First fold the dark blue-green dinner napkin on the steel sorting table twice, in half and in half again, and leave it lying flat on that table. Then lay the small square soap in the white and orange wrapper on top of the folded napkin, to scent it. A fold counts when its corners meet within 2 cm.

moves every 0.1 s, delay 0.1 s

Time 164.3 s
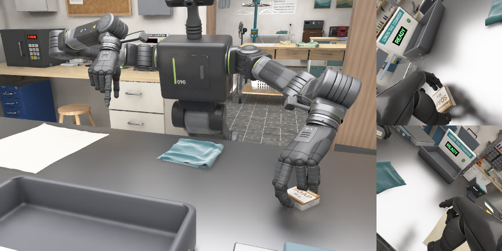C519 R440551467502600498488498401058t512502624i522605625m506544568r490541560l478541555e383519538 L553579378514598484586496551057t515491625i524420625m506418625r490460566l479461560e586549468

Lt500496500i500505500m500505500
Lt500496500i500505500m500505500
Lt500496500i500504500m500505500
Lt500500499i500499500m500505500
Li500499500m500501500
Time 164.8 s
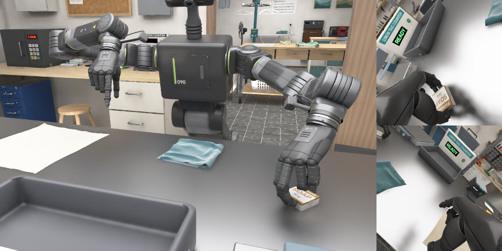C519 R440551467502600498488498401058t512502624i522605625m506544568r490541560l478541555e383519538 L553578378514598484586496551048t515488624i524425625m506425625r490460566l479461560e586549468

Lt500494499i499502500m500501499r500500499l500500499
Lt501487500i499505500m500503499r500500497l500500498
Lt501484499i499507499m500506498l501500497
Li500507499m500507498r500500497
Lt500485498i500509499m500509498r500500497l501499497
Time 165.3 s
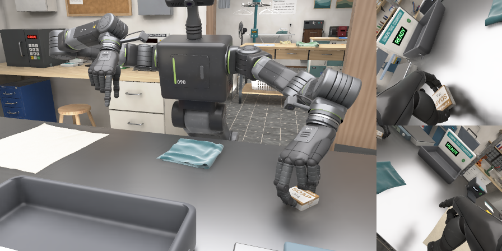C519 R440551467502600498488498401058t512502624i522605625m506544568r490541560l478541555e383519538 L553578378514598484586496551046t515485624i524425625m507425625r490460563l479461557e586549468

Lr500500497
Lr500500497l500500498
Lt501485498r500500497l500500498
hold
Lr500499498l500499498
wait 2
L500496502m499508498r500499499l500499499
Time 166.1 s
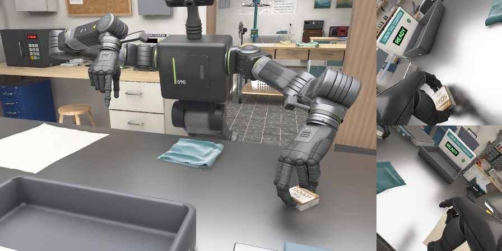C519 R440551467502600498488498401058t512502624i522605625m506544568r490541560l478541555e383519538 L553578378514598484586496551045t515486624i524426625m507425625r490459558l479460552e586549468

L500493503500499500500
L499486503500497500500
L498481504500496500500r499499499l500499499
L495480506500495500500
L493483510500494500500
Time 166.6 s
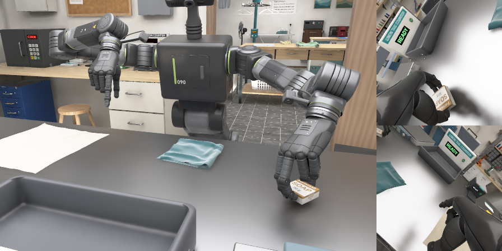C519 R440551467502600498488498401058t512502624i522605625m506544568r490541560l478541555e383519538 L553573379515598485584496554045t515486624i524426626m506425625r490458556l478458551e588547469

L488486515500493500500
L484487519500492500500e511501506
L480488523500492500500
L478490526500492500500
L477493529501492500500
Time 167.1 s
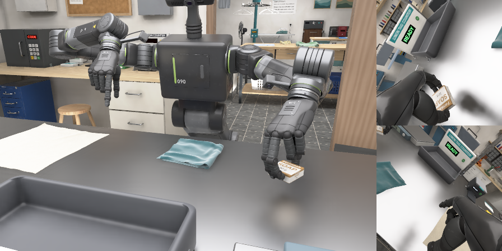C519 R440551467502600498488498401058t512502624i522605625m506544568r490541560l478541555e383519538 L545567387517598487576496565037t515481624i524428625m506429624r490458556l478458551e594549472

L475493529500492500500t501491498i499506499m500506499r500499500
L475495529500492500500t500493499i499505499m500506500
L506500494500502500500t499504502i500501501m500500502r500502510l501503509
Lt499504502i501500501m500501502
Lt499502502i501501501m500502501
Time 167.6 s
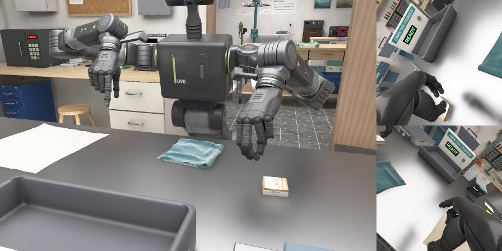C519 R440551467502600498488498401058t512502624i522605625m506544568r490541560l478541555e383519538 L540565393518598488571495570019t516470623i523436625m506436624r490459562l479460556e595549472

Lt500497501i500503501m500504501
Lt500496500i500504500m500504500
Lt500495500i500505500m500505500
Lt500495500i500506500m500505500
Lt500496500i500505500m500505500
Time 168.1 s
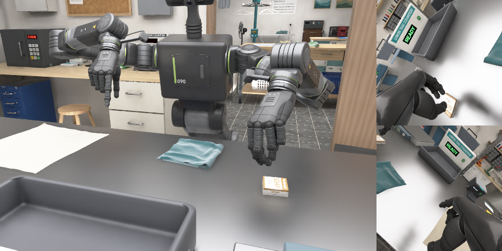C519 R440551467502600498488498401058t512502624i522605625m506544568r490541560l478541555e383519538 L540565393518598488572496570010t515467624i524441625m506442625r490460566l479461560e595549472

Lt500495500i500506500m500505500
L500498501t500501500i500499500m500496500
L501499500500498501500t500508500i500489500m500489500
L501499499501496502500t500514500i500483500m500484500
L503501498502492502500t500517500i500481500m500483500
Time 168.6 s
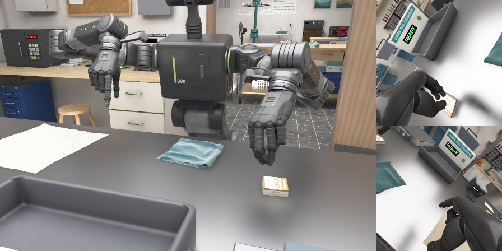C519 R440551467502600498488498401058t512502624i522605625m506544568r490541560l478541555e383519538 L540565392517598488571496570009t515466624i524442626m506441625r490460566l479461560e595549472

L504502496502489503500t500518500i500482500m500483500
L504504495502486504500t500518500i500483500m500483500
L504504494502484505500t500514500i500487500m500486500
L504504495503484505500
L503505496503484505500
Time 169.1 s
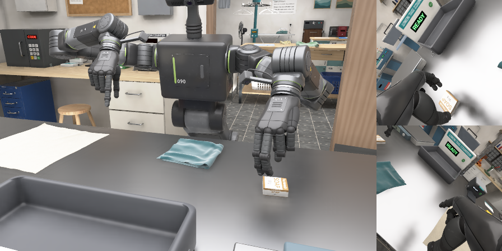C519 R440551467502600498488498401058t512502624i522605625m506544568r490541560l478541555e383519538 L542568389512599496553497585067t515494625i524412626m506412626r490460566l479461560e593550472

L502506497503483505500
L502506498502484505500
L502506499502485505500
L501507500502487504500
L500508500501491503500
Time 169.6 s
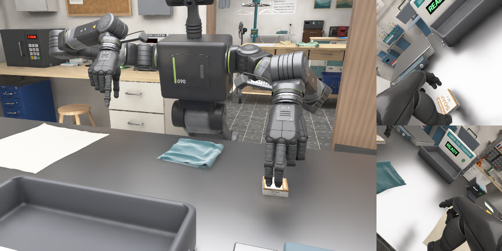C519 R440551467502600498488498401058t512502624i522605625m506544568r490541560l478541555e383519538 L543571387502600503527496596070t515496625i524411626m506410626r490460566l479461560e592553472

L500508500
L500507500
L500507501
L500507501
L500506501
